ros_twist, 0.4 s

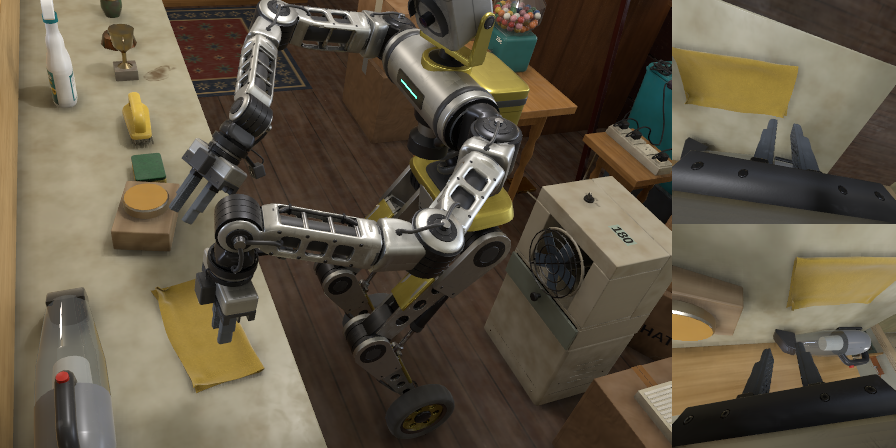R 589 117 144, 65 29 -71, -40 92 0, 31. L 577 384 130, 11 1 -99, -7 100 0, 20. Camera 703 980 883, -33 -68 -65, -93 34 12

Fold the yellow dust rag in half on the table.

right_twist: {linear: {x: -0.017, y: -0.023, z: 0.006}, angular: {x: 0.00, y: 0.00, z: 0.00}}
right_gripper: {position: 0.071}
left_twist: {linear: {x: 0.009, y: -0.026, z: -0.009}, angular: {x: 0.00, y: 0.00, z: 0.00}}
left_gripper: {position: 0.006}
